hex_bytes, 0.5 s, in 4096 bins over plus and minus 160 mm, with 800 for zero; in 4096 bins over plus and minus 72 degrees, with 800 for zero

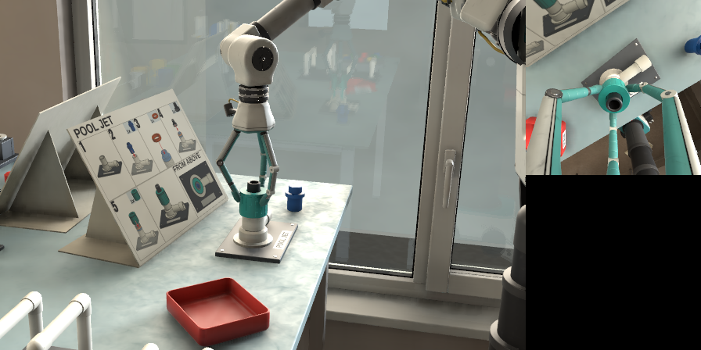R -10 529 1459, 1 100 -1, 99 -1 17, 49, tips 0 -30 198, 27 17 199, -27 15 199. Base. Camera 638, 1 31 95, 100 -2 0

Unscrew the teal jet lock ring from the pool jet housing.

7FB7FB7FE7F5804637CDD8008008008137F07FD800800800800800800
